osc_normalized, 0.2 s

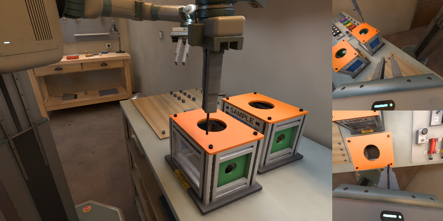R 636 -38 266, 0 0 -100, 44 -90 0, 4. L 463 384 281, 0 -71 -71, -100 0 0, 20. Base. Camera 671 -416 422, -30 86 -41, 95 32 -3

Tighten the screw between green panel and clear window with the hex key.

[0.054, -0.052, -0.052, 0.002, 0.006, 0.297, 1.00, 0.000, 0.000, 0.000, 0.000, 0.000, 0.000, 0.68, 0.000, 0.000, 0.000]
